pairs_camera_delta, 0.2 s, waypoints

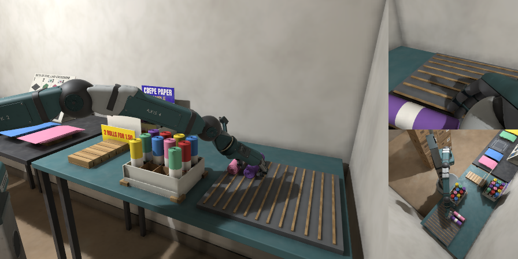R 194 132 842, 22 60 77, 88 21 -42, 46, tips 15 16 125, 21 77 126, 4 77 126. Base. Camera 432, 0 -95 -32

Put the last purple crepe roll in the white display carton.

position x=+1 y=+5 z=+2 rotation rx=+0.1 ry=+0.0 rz=-0.1 grip=+1 thumb thumb_x=+0 thumb_y=+0 thumb_z=+0 index index_x=+0 index_y=-1 index_z=+0 middle middle_x=+0 middle_y=+0 middle_z=+0
